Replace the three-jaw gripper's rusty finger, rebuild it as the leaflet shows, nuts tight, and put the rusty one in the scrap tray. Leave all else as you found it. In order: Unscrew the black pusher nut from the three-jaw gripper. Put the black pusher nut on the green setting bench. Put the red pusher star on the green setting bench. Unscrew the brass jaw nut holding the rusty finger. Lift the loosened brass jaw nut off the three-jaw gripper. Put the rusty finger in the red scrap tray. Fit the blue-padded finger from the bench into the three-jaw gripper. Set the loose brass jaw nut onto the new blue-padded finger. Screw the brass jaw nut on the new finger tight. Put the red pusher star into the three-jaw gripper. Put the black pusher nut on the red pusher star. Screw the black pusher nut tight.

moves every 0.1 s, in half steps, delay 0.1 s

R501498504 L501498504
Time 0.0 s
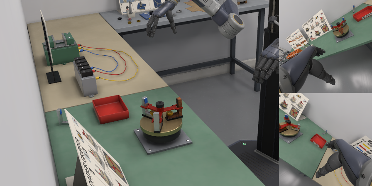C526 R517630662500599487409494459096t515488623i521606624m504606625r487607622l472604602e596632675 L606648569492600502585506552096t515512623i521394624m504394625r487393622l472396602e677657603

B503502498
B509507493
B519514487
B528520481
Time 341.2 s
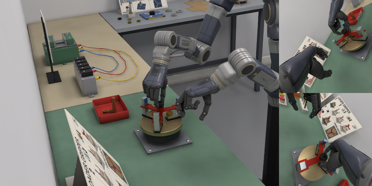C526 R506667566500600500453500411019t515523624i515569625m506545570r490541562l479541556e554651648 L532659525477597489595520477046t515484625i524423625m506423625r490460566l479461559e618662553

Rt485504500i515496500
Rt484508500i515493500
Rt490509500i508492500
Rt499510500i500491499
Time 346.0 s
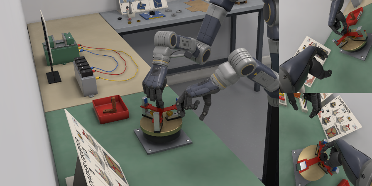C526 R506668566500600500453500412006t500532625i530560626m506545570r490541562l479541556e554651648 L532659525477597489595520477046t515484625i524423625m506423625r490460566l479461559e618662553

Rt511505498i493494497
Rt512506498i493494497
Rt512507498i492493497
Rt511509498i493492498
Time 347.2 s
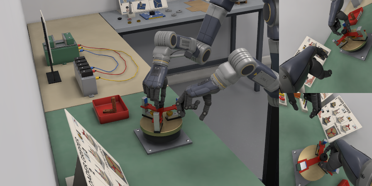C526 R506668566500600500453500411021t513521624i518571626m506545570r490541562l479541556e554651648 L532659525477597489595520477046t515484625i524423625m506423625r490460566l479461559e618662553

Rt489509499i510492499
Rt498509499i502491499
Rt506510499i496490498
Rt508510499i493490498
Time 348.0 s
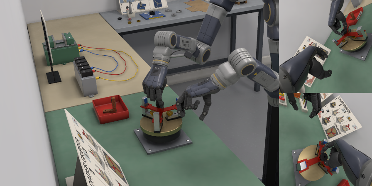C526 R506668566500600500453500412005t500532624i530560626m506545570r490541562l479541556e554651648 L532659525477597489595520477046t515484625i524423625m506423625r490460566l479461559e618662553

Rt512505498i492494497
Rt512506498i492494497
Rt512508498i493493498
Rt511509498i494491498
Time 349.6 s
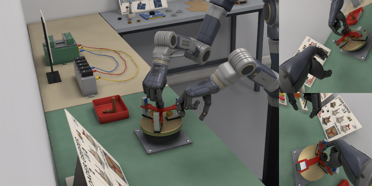C526 R506668566500600500453500412006t498532624i532561625m506545570r490541562l479541556e554651648 L532659525477597489595520477046t515484625i524423625m506423625r490460566l479461559e618662553

Ri495493498
Rt509505499i494494498
Rt510505499i493494498
Rt512505499i493495498
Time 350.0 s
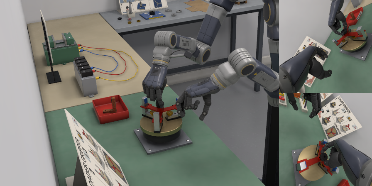C526 R506668566500600500453500412006t501532624i529561626m506545570r490541562l479541556e554651648 L532659525477597489595520477046t515484625i524423625m506423625r490460566l479461559e618662553

Rt512506498i492494497
Rt513507498i493493497
Rt512509497i494492497
Ri496491498
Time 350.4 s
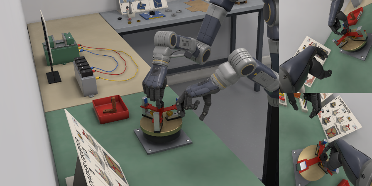C526 R506668566500600500453500411014t508526624i521566626m506545570r490541562l479541556e554651648 L532659525477597489595520477046t515484625i524423625m506423625r490460566l479461559e618662553

Rt505500500i496501500
Rt503497500i498503500
Rt502496500i499504500
Rt498497500i503503500
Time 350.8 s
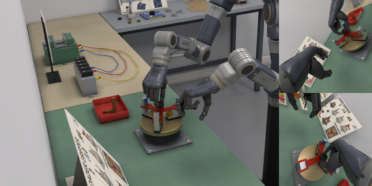C526 R506668567500600500453500411017t515524624i515568626m506545570r490541562l479541556e554651648 L532659525477597489595520477046t515484625i524423625m506423625r490460566l479461559e618662553

Rt490500500i509500500
Rt484504500i515496500
Rt484508500i515493500
Rt491509499i509492499
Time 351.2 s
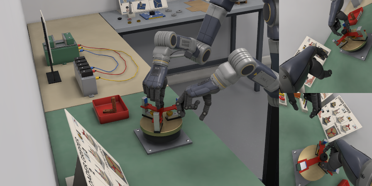C526 R506668566500600500453500411019t506523624i524570626m506545570r490541562l479541556e554651648 L532659525477597489595520477046t515484625i524423625m506423625r490460566l479461559e618662553

Rt500510500i501491499
Rt507511499i495489498
Rt508510499i493490497
Rt509506500i495493498
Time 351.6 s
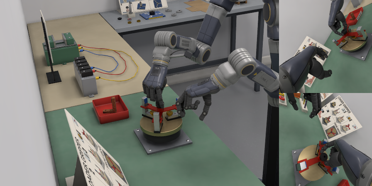C526 R506668567500600500453500412005t499533624i531560625m506545570r490541562l479541556e554651648 L532659525477597489595520477046t515484625i524423625m506423625r490460566l479461559e618662553

Rt509505500i495494498
Rt510504500i494495498
Rt511505499i493495498
Rt512505498i492494497
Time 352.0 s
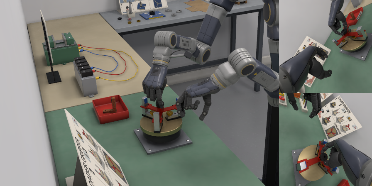C526 R506668566500600500453500411006t501532624i529561626m506545570r490541562l479541556e554651648 L532659525477597489595520477046t515484625i524423625m506423625r490460566l479461559e618662553

Rt512507497i492493497
Rt512508497i493492497
Rt511510497i495491497
hold
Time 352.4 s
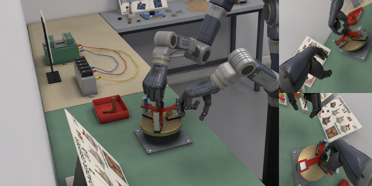C526 R506668566500600500454500411014t509526624i520565626m506545570r490541562l479541556e554651648 L532659525477597489595520477046t515484625i524423625m506423625r490460566l479461559e618662553

Rt503499500i498502500
Rt502496500i499505500
Rt499496500i500505500
Rt493498500i506502500
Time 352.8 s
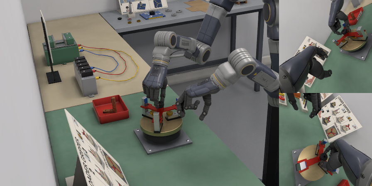C526 R506668567500600500453500411018t515524624i515569626m506545570r490541562l479541556e554651648 L532659525477597489595520477046t515484625i524423625m506423625r490460566l479461559e618662553

R501500502t486502500i513498500
Rt484507500i516493500
Rt488509500i512492500
Rt496509499i504491499
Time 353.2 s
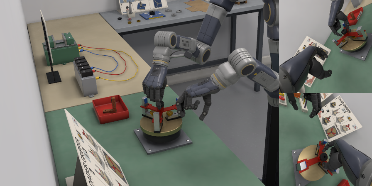C526 R506668566500600500453500412020t506523624i525570626m506545570r490541562l479541556e554651648 L532659525477597489595520477046t515484625i524423625m506423625r490460566l479461559e618662553

Rt504510499i497490498
Rt508511499i493489497
Rt509506500i495493498
Ri495494498
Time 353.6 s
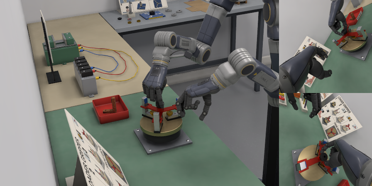C526 R506668566500600500453500412004t499533624i531560625m506545570r490541562l479541556e554651648 L532659525477597489595520477046t515484625i524423625m506423625r490460566l479461559e618662553

Rt509505499i494494498
Rt510505499i493495498
Rt512505499i493495498
Rt512506498i493494497
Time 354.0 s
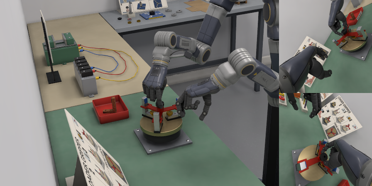C526 R506668566500600500454500411007t502531624i528562625m506545570r490541562l479541556e554651648 L532659525477597489595520477046t515484625i524423625m506423625r490460566l479461559e618662553

Rt512507498i493493498
Rt511509497i494492497
Rt509510498i495491498
Rt504499500i496501500
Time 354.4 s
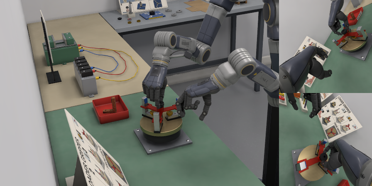C526 R506668566500600500453500411014t512526624i518566626m506545570r490541562l479541556e554651648 L532659525477597489595520477046t515484625i524423625m506423625r490460566l479461559e618662553

Rt502497500i498504500
Rt501496500i500505500
Rt496497500i504503500
Rt489500500i511500500
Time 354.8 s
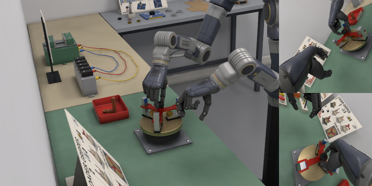C526 R506668567500600500453500411018t515524624i515569626m506545570r490541562l479541556e554651648 L532659525477597489595520477046t515484625i524423625m506423625r490460566l479461559e618662553

Rt484505500i515495500
Rt485508500i514492500
Rt493509499i507492499
Rt502510499i500491498
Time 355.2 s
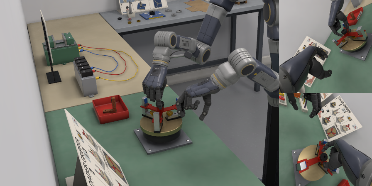C526 R506668566500600500453500412015t500525625i530567626m506545570r490541562l479541556e554651648 L532659525477597489595520477046t515484625i524423625m506423625r490460566l479461559e618662553

Rt508511499i495490498
Rt509507500i494492498
hold
Rt509505500i495494498
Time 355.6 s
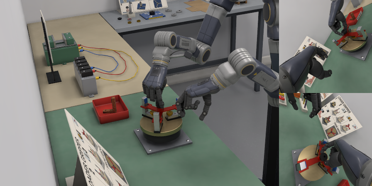C526 R506668567500600500453500412005t500533624i530560625m506545570r490541562l479541556e554651648 L532659525477597489595520477046t515484625i524423625m506423625r490460566l479461559e618662553

Rt510505499i494494498
Rt511505498i493494497
Rt511506498i492494497
Rt512507498i493493497
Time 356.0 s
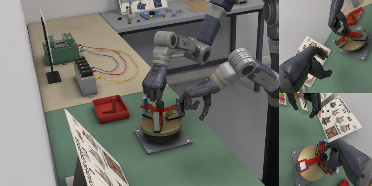C526 R506668566500600500453500411009t503530624i527562626m506545570r490541562l479541556e554651648 L532659525477597489595520477046t515484625i524423625m506423625r490460566l479461559e618662553

Rt511508498i493492498
Rt510510498
Rt505500500i496501500
Rt503498500i498503500
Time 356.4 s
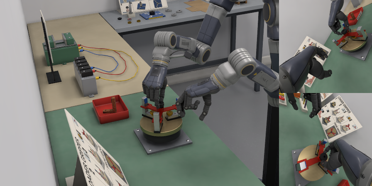C526 R506668566500600500453500411015t513526625i517566626m506545570r490541562l479541556e554651648 L532659525477597489595520477046t515484625i524423625m506423625r490460566l479461559e618662553

Rt502496499i499505499
Rt499497499i502504499
Rt492499500i508501500
Rt485503500i513497500
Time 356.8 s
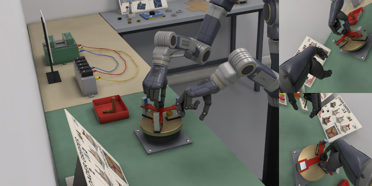C526 R506668566500600500453500411020t515522624i516571625m506545570r490541562l479541556e554651648 L532659525477597489595520477046t515484625i524423625m506423625r490460566l479461559e618662553

Rt483507500i515493500
Rt489508500i510492500
Rt498509500i502491500
Rt506511499i496490498
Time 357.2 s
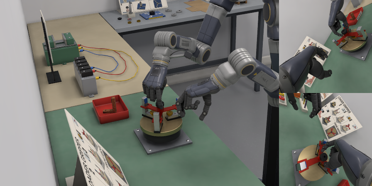C526 R506668566500600500453500412013t498527624i532565625m506545570r490541562l479541556e554651648 L532659525477597489595520477046t515484625i524423625m506423625r490460566l479461559e618662553

Rt509511499i494489498
Rt509506500i495493498
Rt509505500i495493498
Rt510505499i494494497
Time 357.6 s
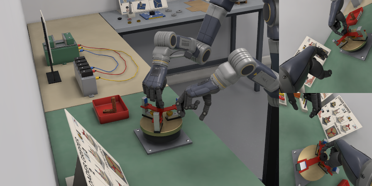C526 R506668566500600500453500412005t499533624i531560626m506545570r490541562l479541556e554651648 L532659525477597489595520477046t515484625i524423625m506423625r490460566l479461559e618662553

Rt511505498i493494497
Rt511506498i492494497
Rt512507498i492493497
Rt512508498i493492497
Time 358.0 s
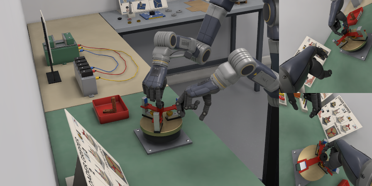C526 R506668566500600500453500411011t505528624i525564626m506545570r490541562l479541556e554651648 L532659525477597489595520477046t515484625i524423625m506423625r490460566l479461559e618662553

R503498503t511509498i495491498
Ri497491498
Rt503499500i497501500
Rt502496500i498504500
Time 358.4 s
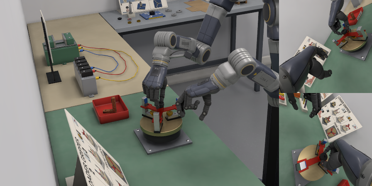C526 R506668567500600500453500412015t514526624i516567626m506545570r490541562l479541556e554651648 L532659525477597489595520477046t515484625i524423625m506423625r490460566l479461559e618662553

Rt501495500i500504500
Rt495497500i505503500
Rt488501500i512499500
Rt483506500i515494500
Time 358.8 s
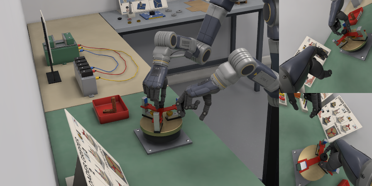C526 R506668567500600500453500411021t514522625i516571626m506545570r490541562l479541556e554651648 L532659525477597489595520477046t515484625i524423625m506423625r490460566l479461559e618662554

Rt486508499i514492499
Rt494509499i505492499
Rt503510499i498491498
Rt508511499i494489498
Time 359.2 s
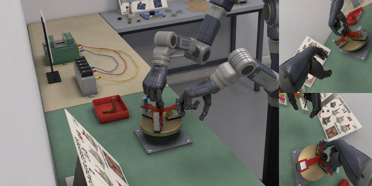C526 R506668567500600500453500412010t497529624i533563625m506545570r490541562l479541556e554651648 L532659525477597489595520477046t515484625i524423625m506423625r490460566l479461559e618662553

Rt509507500i494492498
Rt509506500
Rt509505500i494494498
Rt510505499i494494498
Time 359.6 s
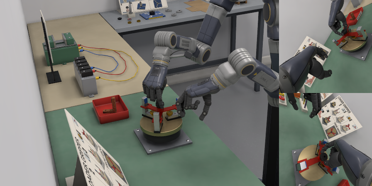C526 R506668567500600500453500412006t500532624i530561625m506545570r490541562l479541556e554651648 L532659525477597489595520477046t515484625i524423625m506423625r490460566l479461559e618662553

Rt511505498i493494497
Rt512506498i492494497
Rt512507498i492493497
Rt512509498i494492498
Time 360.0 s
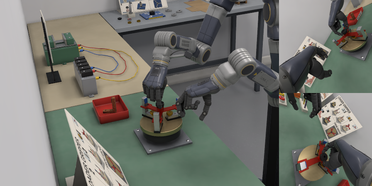C526 R506668566500600500454500411012t506528624i523565626m506545570r490541562l479541556e554651648 L532659525477597489595520477046t515484625i524423625m506423625r490460566l479461559e618662553

Rt510510498i496491498
Rt504500500i497500500
Rt502497500i498503500
Rt501495500i499504500
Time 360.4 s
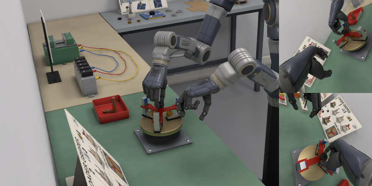C526 R506668567500600500453500411015t515526625i516567626m506545570r490541562l479541556e554651648 L532659525477597489595520477046t515484625i524423625m506423625r490460566l479461559e618662553

R502500501t498496499i503503499
Rt490499500i509500500
Rt484504500i514496500
Rt484508500i515493500
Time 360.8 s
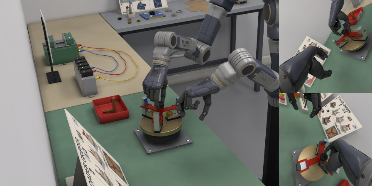C526 R506668566500600500453500411021t512521624i519571625m506545570r490541562l479541556e554651648 L532659525477597489595520477046t515484625i524423625m506423625r490460566l479461559e618662553

Rt491509499i509492499
Rt500510499i501491499
Rt507511499i495490498
Rt508510499i494490498
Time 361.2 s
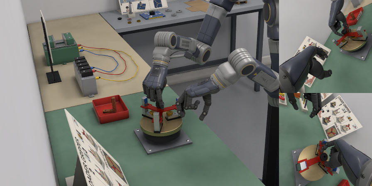C526 R506668566500600500453500412008t498531624i532562625m506545570r490541562l479541556e554651648 L532659525477597489595520477046t515484625i524423625m506423625r490460566l479461559e618662553

Rt509506500i495493498
Ri495494498
Rt510505500i494494498
Rt511505499i493494498
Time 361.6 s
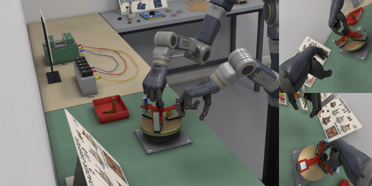C526 R506668567500600500453500412006t501532624i530561625m506545570r490541562l479541556e554651648 L532659525477597489595520477046t515484625i524423625m506423625r490460566l479461559e618662553

Rt512505498i492494497
Rt512507498i492494497
Rt512508498i493492497
Rt511510497i495491497
